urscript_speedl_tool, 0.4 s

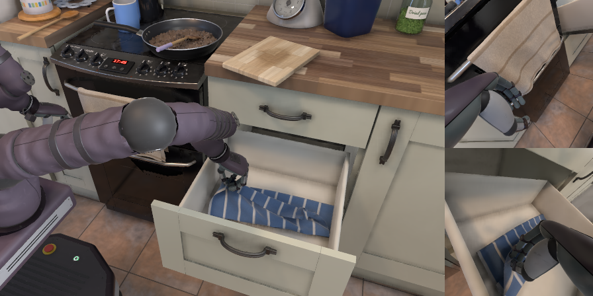R 19 823 824, -14 99 9, 98 13 15, 0, tips 14 32 139, 22 41 141, 4 43 140, -13 42 136, -27 45 121. L -550 746 959, 0 100 0, -66 0 -75, 25, tips 15 -22 140, 21 -61 141, 4 -62 141, -13 -62 136, -27 -65 120. Camera 1391, 0 64 77, 100 0 0

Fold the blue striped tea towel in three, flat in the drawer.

speedl(in_tool([0.057, 0.027, 0.076, 0.02, 0.02, -0.14]), a=5) # right
rq_move(255) # right
set_thumb([0.000, 0.000, 0.000]) # right
set_index([0.000, 0.000, 0.000]) # right
set_middle([0.000, 0.000, 0.000]) # right
set_ring([0.000, 0.000, 0.000]) # right
set_little([0.000, 0.000, 0.000]) # right
speedl(in_tool([0.000, 0.000, 0.000, 0.00, 0.00, 0.00]), a=5) # left
rq_move(199) # left
set_thumb([0.000, 0.000, 0.000]) # left
set_index([0.000, 0.000, 0.000]) # left
set_middle([0.000, 0.000, 0.000]) # left
set_ring([0.000, 0.000, 0.000]) # left
set_little([0.000, 0.000, 0.000]) # left
